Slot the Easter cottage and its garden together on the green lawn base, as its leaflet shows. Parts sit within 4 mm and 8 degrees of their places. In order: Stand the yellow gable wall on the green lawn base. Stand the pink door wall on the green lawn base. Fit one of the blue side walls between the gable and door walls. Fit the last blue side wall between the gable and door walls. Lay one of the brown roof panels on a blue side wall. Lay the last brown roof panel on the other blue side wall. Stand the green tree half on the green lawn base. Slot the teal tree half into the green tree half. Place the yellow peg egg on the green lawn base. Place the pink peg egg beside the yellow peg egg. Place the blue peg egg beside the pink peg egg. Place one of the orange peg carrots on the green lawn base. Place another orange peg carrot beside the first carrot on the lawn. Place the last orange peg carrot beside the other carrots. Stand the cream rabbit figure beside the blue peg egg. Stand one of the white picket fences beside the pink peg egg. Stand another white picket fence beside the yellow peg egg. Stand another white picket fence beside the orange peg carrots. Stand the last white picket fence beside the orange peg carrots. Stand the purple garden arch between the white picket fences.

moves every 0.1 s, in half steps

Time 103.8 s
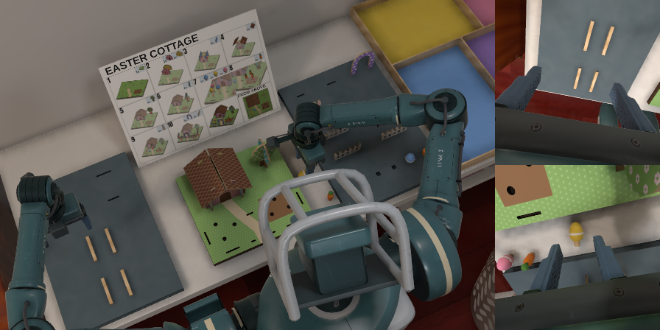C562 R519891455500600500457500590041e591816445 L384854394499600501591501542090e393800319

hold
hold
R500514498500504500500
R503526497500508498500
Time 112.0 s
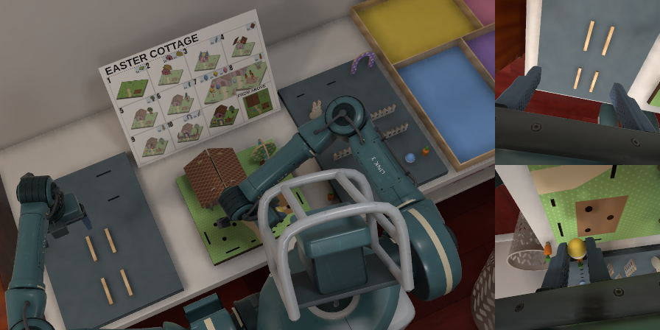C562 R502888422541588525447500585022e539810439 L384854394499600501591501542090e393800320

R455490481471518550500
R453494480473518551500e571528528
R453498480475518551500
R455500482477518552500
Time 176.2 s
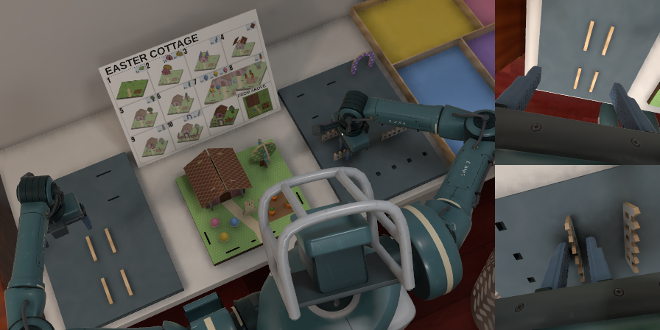C562 R547899468500600500458500591023e612823436 L384854394499600501591501542090e393798320

R500500500500500500476
hold
hold
hold
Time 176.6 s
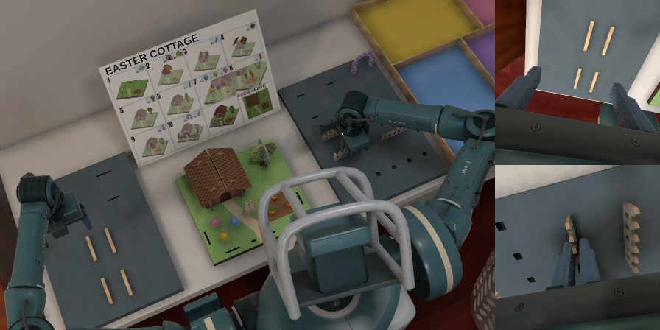C562 R547899468500600500458500591007e612823436 L384854394499600501591501542090e393798320

hold
hold
R500498502
R501486502
R502470500
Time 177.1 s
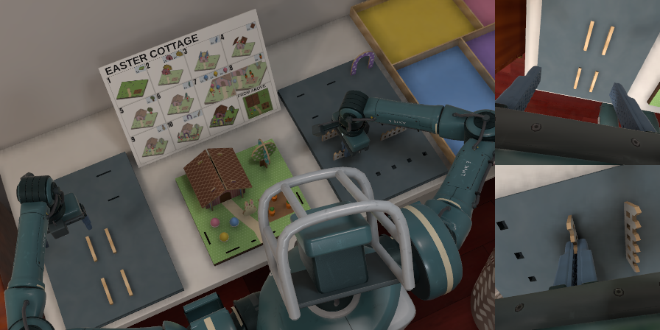C562 R547898468500600499458501591003e612823436 L384854394499600501591501542090e393798320

R496452499
R487438493500496500500
R466434479500484500500
R445436465500474500500
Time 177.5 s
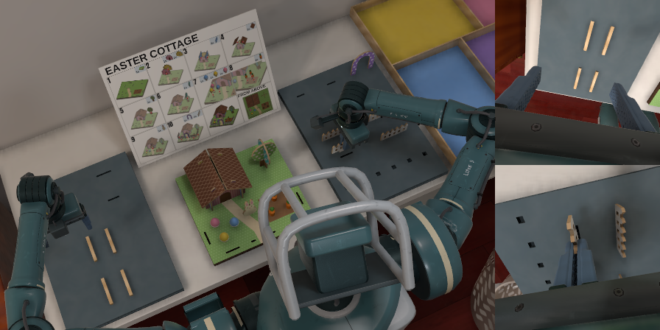C562 R545888467500600500456500590003e612819436 L384854394499600501591501542090e393798320

R429444455500468500500e459476525
R423452452500466500500e446476526
R423458452498464500500
R425464452498464500500
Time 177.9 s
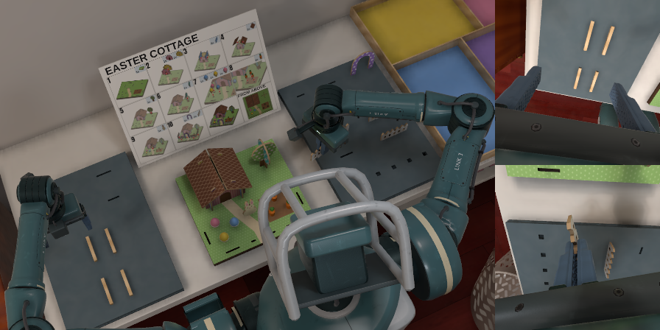C562 R527875456500600500433500574003e602814442 L384854394499600501591501542090e393799320

R423470452500464500500
R422472451500464500500
R422476451500464500500
R422482451500464502500
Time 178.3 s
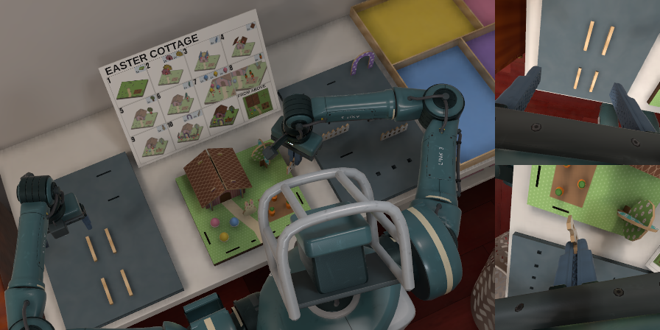C562 R510868445501600500415500552003e585812446 L384854394499600501591501542090e393799320

R426488450500464502500e428486507
R430488449500464500500e427486502
R428490449500464500500
R424496450500464500500
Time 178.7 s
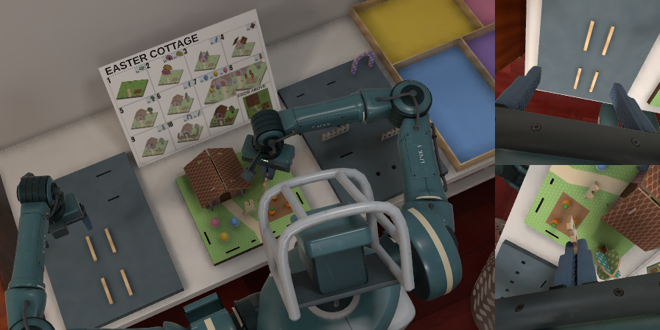C562 R494866433500600500404500527003e568810447 L384854394499600501591501542090e393799320

R423500452500464502500
R425506452500466502500
R427514455500466500500
R428520457500464500500
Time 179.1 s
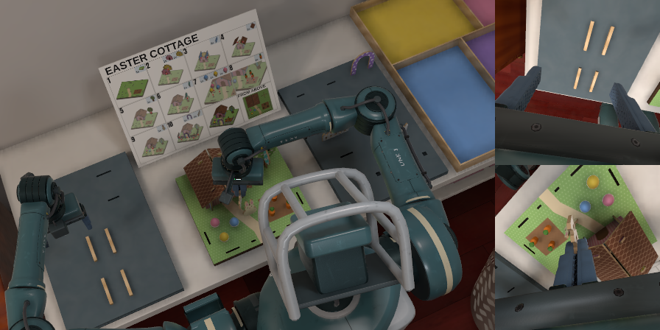C562 R477867423501600500400501500003e550811443 L384854394499600501591501542090e393799320

R428532457500464502500
R429544455500464502500
R440560460500466502500
R453574465502468500500
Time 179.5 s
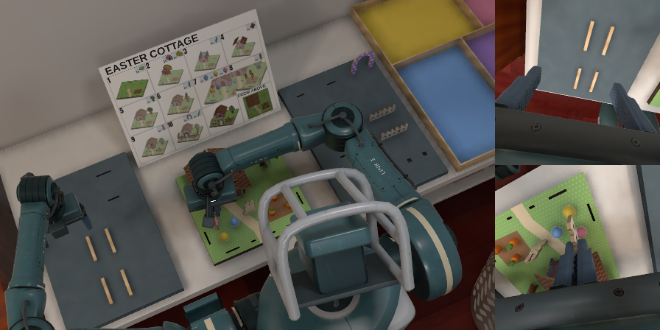C562 R463877413500600500404500473003e534816437 L384854394499600501591501542090e393799320

R469578478501474502500
R482574489500482502500
R493562496500490500500
R496544499
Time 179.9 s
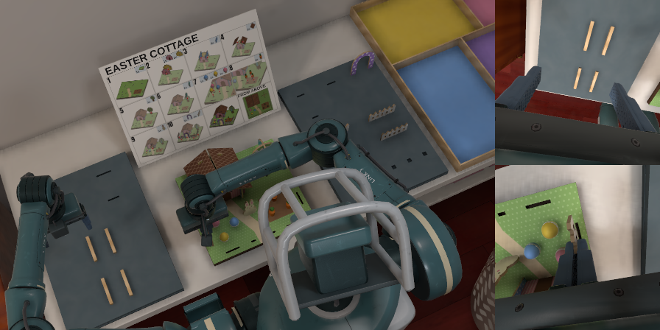C562 R458893410500600500409500459003e529825433 L384854394499600501591501542090e393799320

R499522498
hold
hold
hold
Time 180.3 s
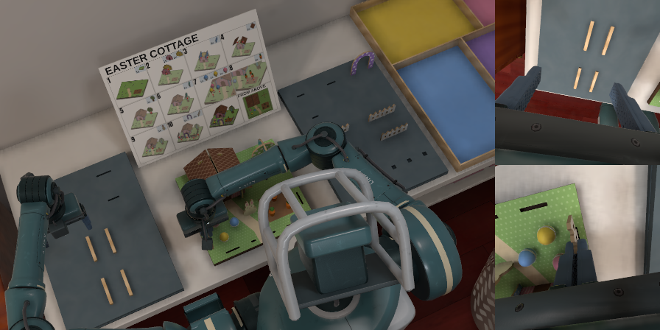C562 R458895410500600500409500459003e528826432 L384854394499600501591501542090e393799320

R498506500
R496512501
R501510502
R505502503
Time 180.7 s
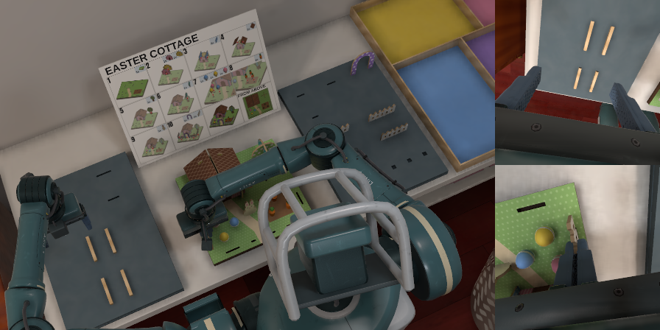C562 R457897410500600500409500459003e528827432 L384854394499600501591501542090e393799320

R505504503
R505508503
R501512502
R500516502
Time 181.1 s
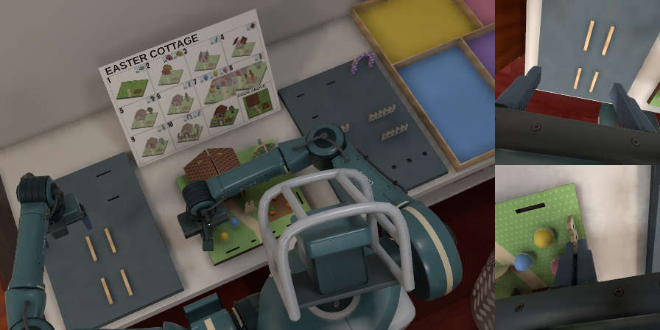C562 R457898410499600500409499459003e529827432 L384854394499600501591501542090e393799319

hold
hold
hold
R499500504500500500514
R500500502500500500512
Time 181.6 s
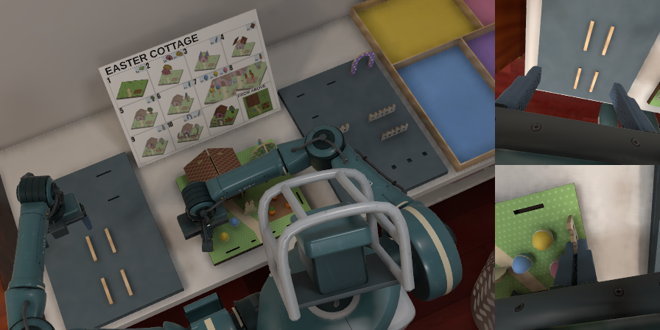C562 R457899410500600500409500459005e528828432 L384854394499600501591501542090e393799320

hold
R500500500
R500488500
R498464500
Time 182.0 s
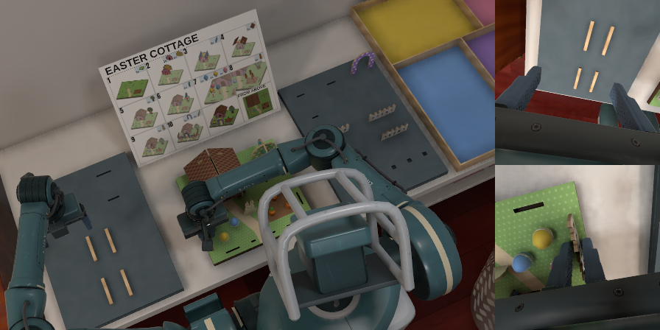C562 R457898410500600500409500459015e528828432 L384854394499600501591501542090e393799320

R501440502500504500509
R508426508500510500500
R525422523500518500500
R546424538500528500500
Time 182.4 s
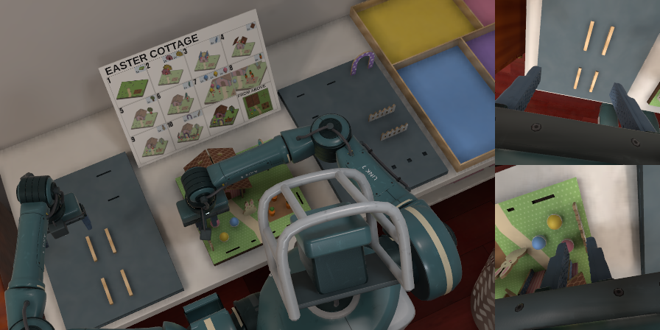C562 R460883413500600500406500466024e532820435 L383854394499600501591500542090e393799320

R560434550500534500500
R565448553500536500500
R571464555498538500500
R572480557498538500500
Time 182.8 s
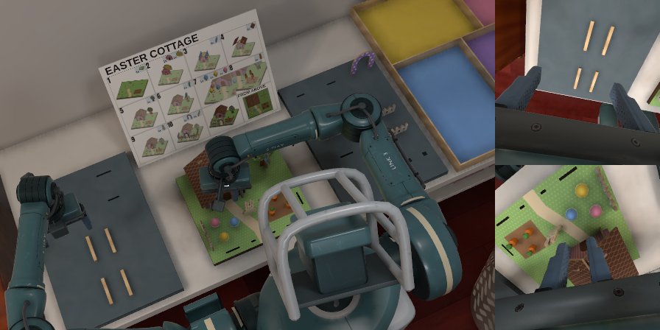C562 R474871424499600500400499493024e548813443 L384854394499600501591500542090e393799320

R572490559500536498500
R567494560500536498500
R565498560500536498500
R566502558500536500500
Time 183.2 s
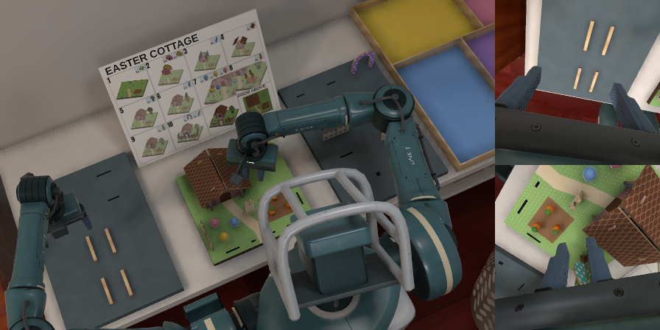C562 R489870438500600500402500521024e564812446 L384854394499600501591500542090e393799319

R566504556500536500500
R566504556500538500500
R566506558500538498500e565498498
R566506558500536498500e561496495
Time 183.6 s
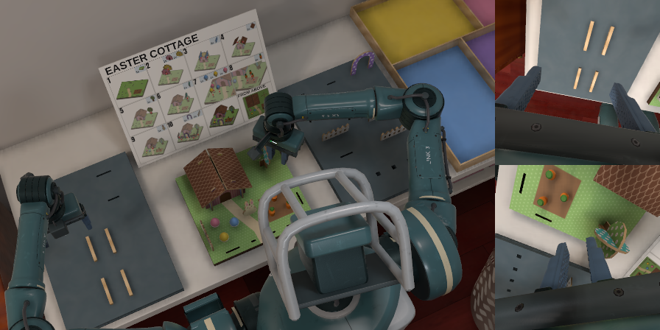C562 R504871450500600500412500548024e579813447 L384854394499600501591500542090e393799319

R566510558500536500500e560500492
R564516557500536500500
R565520560500536500500
R567524560500538500500
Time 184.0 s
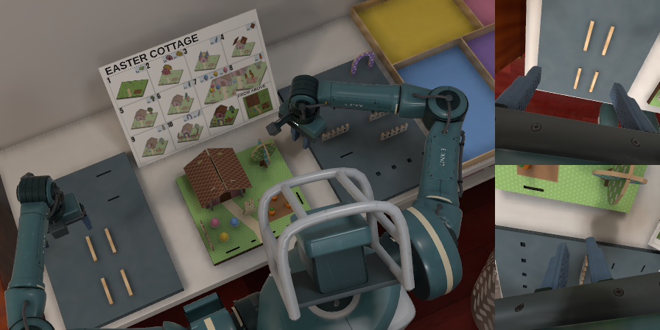C562 R518874463500600500429500570024e592814445 L384854394499600501591501542090e393799319

R571526561500538500500
R574530566500536498500
R571534563500532498500
R559538552500528500500
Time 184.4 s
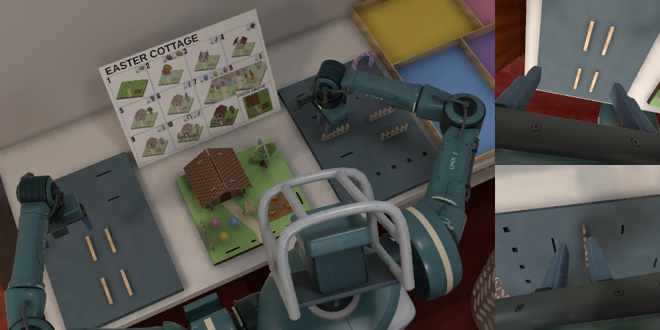C562 R534880477500600500450500587024e600817442 L384854394499600501591501542090e393799319

R542542537500520500500
R521542522
R506532508
R500516502
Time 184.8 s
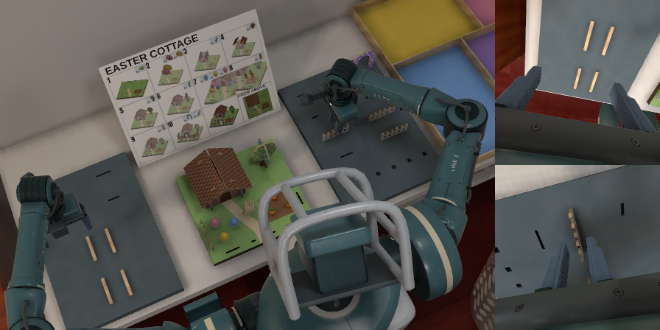C562 R540888483500600500458501591024e602821441 L384854394499600501591501542090e393799319

hold
hold
R503512497
R503526497
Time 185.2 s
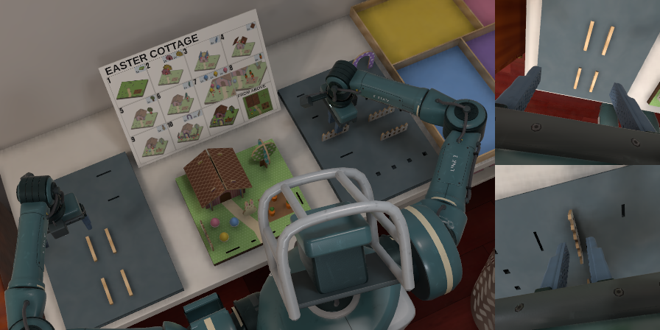C562 R540890483500600500458500591024e602821441 L384854394499600501591501542090e393799319

R502534499
R500534500
R502528500
R502522500
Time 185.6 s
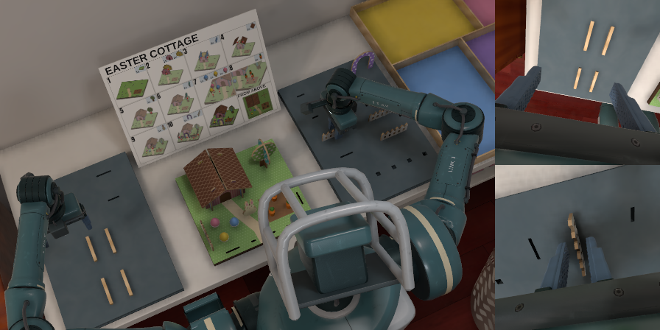C562 R540897482500600500458500591024e601824441 L384854394499600501591501542090e393799320

R500512500
hold
R500500500
R500500500500500500476
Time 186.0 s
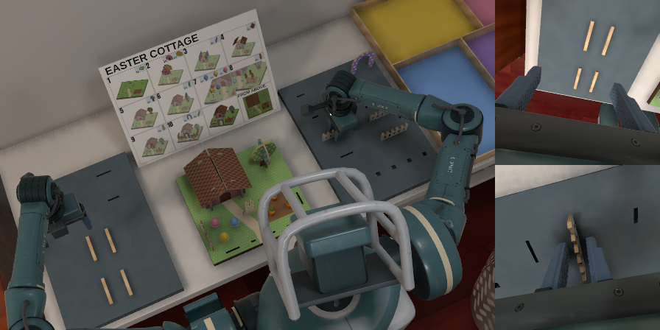C562 R540899482500600500458500591024e601825441 L384854394499600501591501542090e393799320

hold
hold
hold
hold
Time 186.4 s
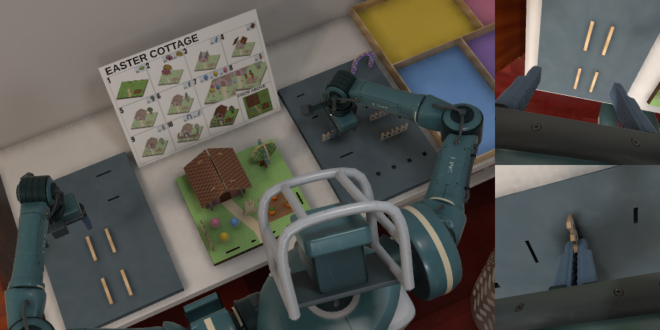C562 R540899483500600500458500591003e601825441 L384854394499600501591501542090e393799320

hold
R500498500
R500486500
R498472500e504484499
R495454495e506474500
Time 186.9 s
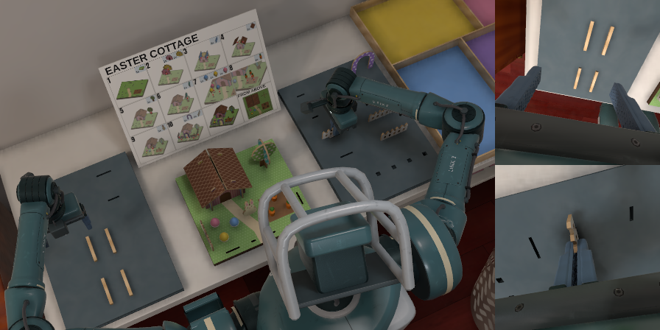C562 R540896482500600500458500591003e601823441 L384854394499600501591501542090e393798320

R489440487
R473436468
R453438449
R445446432500500500500
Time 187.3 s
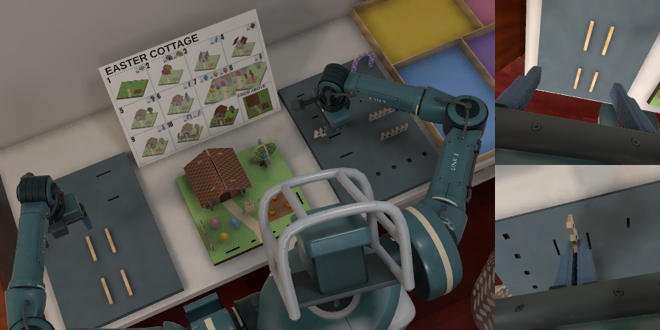C562 R533881474500600500458500591003e601818442 L384854394499600501591501542090e393799320

R440454425
R435464422
R431470421
R427476420e443480514
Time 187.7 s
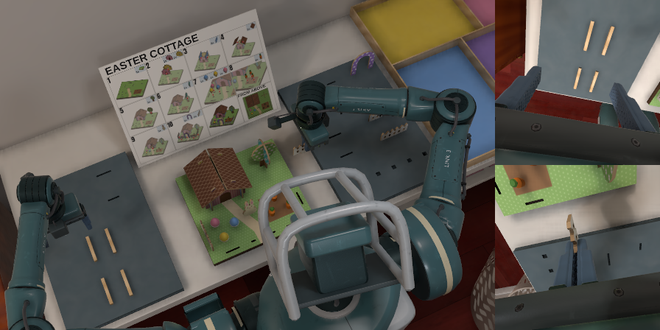C562 R518873456500600500458500591003e594815444 L384854394499600501591501542090e393799320

R425480419e439480513
R430482416e437488511
R435486414
R435494415
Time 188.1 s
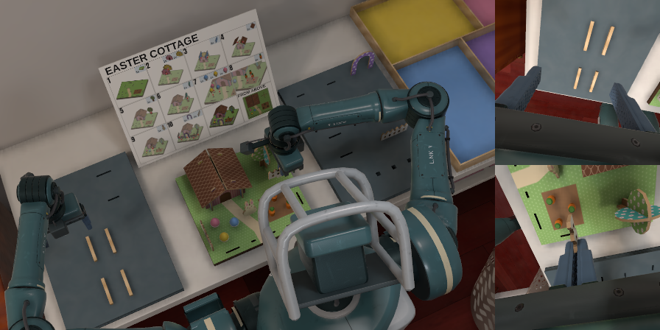C562 R503870438500600500458500591003e580811447 L384854394499600501591501542090e393799320

R430500416
R430508416
R432516417
R435522424
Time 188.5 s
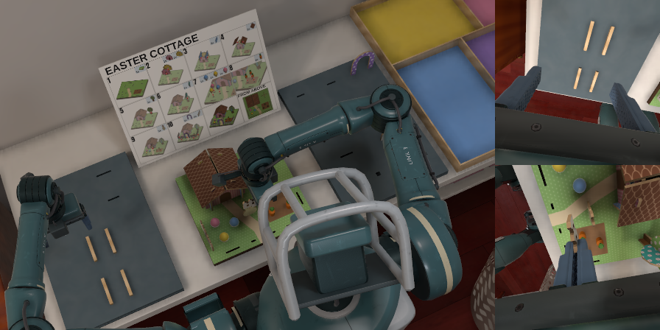C562 R490872422501600500458500591003e561812446 L384854394499600501591501542090e393799320

R436530428
R439546433
R443562438
R459570457
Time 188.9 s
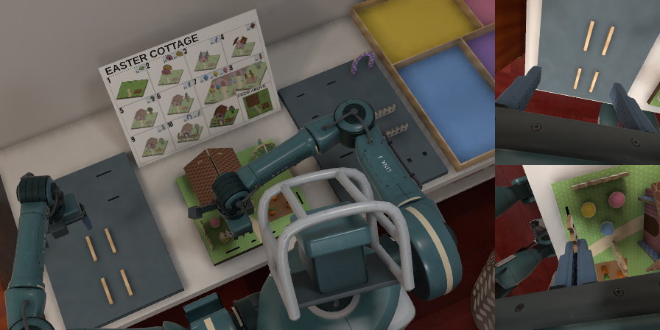C562 R475883405501600500458500591003e543818441 L384854394499600501591501542090e393799320

R475570475
R490560489
R499544496
R502522499
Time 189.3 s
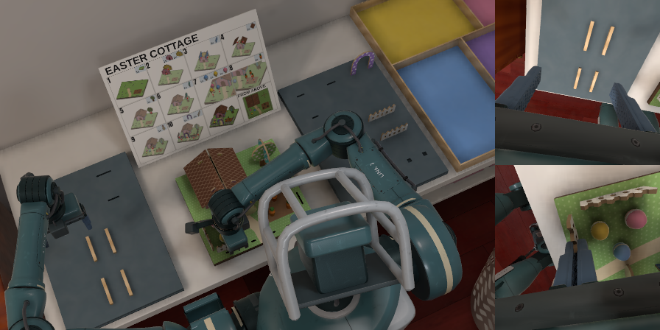C562 R473895403500600500458500591003e538825438 L384854394499600501591501542090e393799320

hold
R502500500
hold
R500502502
R498508500
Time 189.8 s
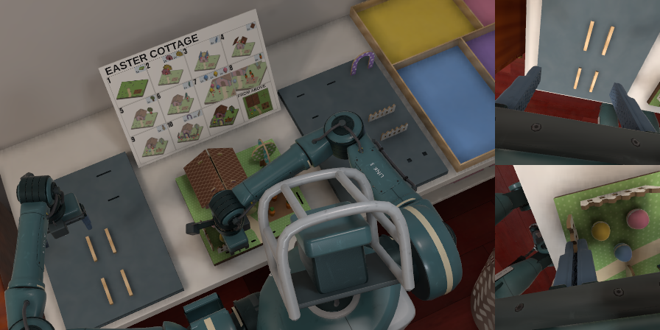C562 R473896403500600500458500591003e538825438 L384854394499600501591501542090e393799320

R499512498
R501508496
R503504495
R504506493
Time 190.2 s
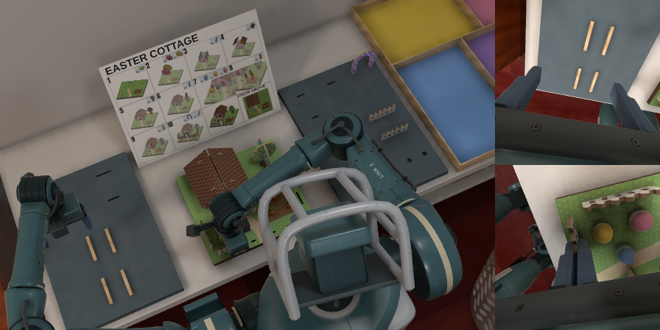C562 R473897403500600501458499591003e538826438 L384854394499600501591501542090e393799320

R503508497
R500514498
R500514502
hold
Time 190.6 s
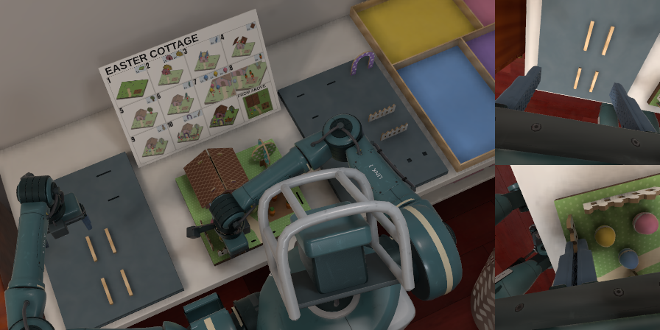C562 R473899402500600500458500591003e538827438 L384854394499600501591501542090e393799319

R500502500
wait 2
R500500500500502500514
R500500500500502500512
hold
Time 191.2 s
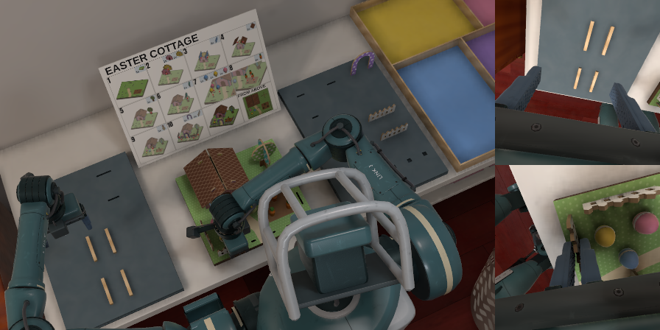C562 R473899402500600500459500591013e538827438 L384854394499600501591501542090e393799319

hold
R500496500
R500476500
R502456500500500500509
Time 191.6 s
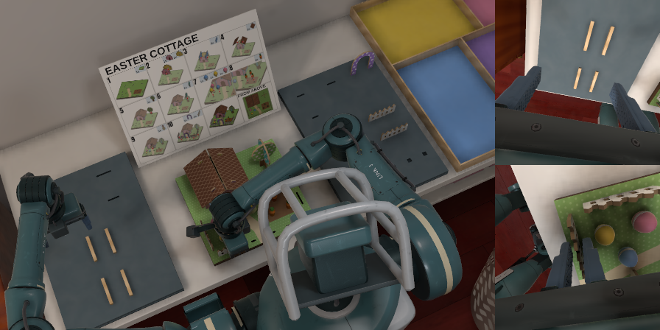C562 R473897402500600500459500591015e538826438 L384854394499600501591501542090e393799320

R516448510
R534450527
R555460543
R571470553
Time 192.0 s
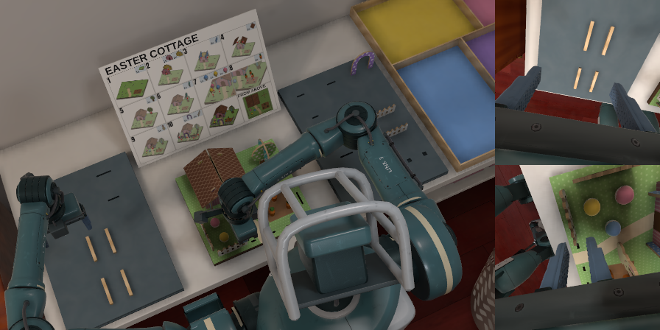C562 R480886408500600500459500591024e547820442 L384854394499600501591500542090e393799320

R579474561
R583478564e600476521
R585484565
R587488565
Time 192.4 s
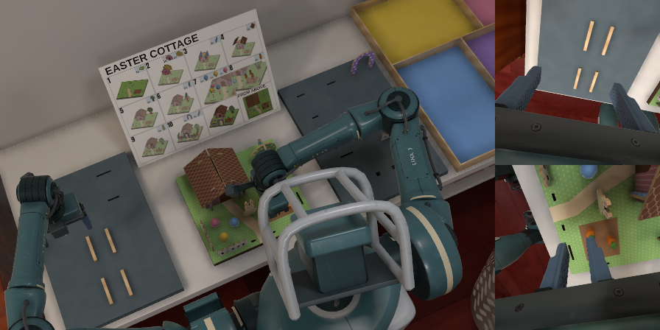C562 R496882420500600500459500591024e569816447 L384854394499600501591500542090e393798320

R586492567
R586494569
R586496567
R585498565
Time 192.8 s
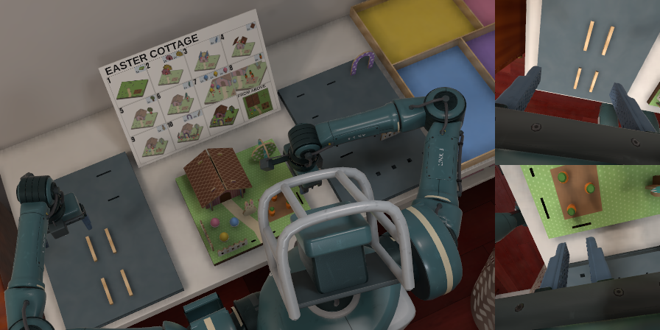C562 R518880436500600500459500591024e593815445 L384854394499600501591500542090e393798319

R584498567
R586496567
R587496565e575492463
R585498563
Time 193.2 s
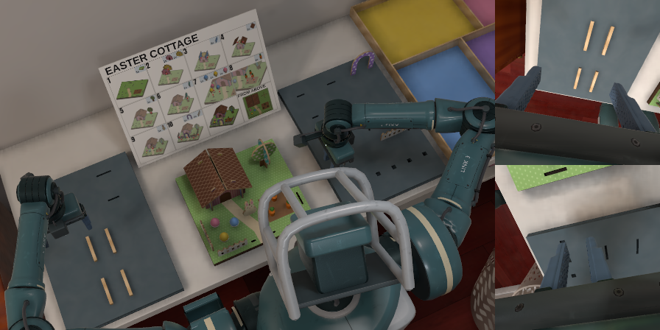C562 R537879451500600500459500591024e611814437 L384854394499600501591501542090e393799319

R583500562
R585504565
R582508566
R582510568
